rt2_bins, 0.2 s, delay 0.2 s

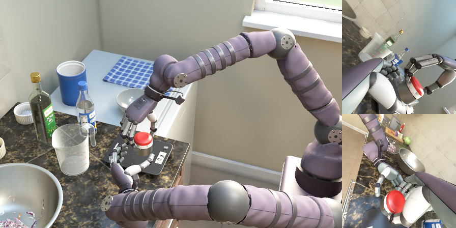R 652 47 1065, 0 0 -100, 56 83 0, 54, tips 15 7 140, 22 77 141, 4 76 141, -12 69 136, -27 72 121. L 658 79 1030, -13 -99 0, -99 13 0, 83, tips 15 7 140, 21 -91 141, 4 -92 141, -12 -92 136, -27 -95 121. Camera 263 1019 2008, 23 -75 -63, -95 -31 3

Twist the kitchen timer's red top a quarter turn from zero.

0 128 128 128 128 128 128 167 128 127 129 128 129 129 128 129 129 128 128 128 128 128 128 128 126 128 128 128 128 68 128 128 128 128 128 128 128 128 128 128 128 128 128 128 128
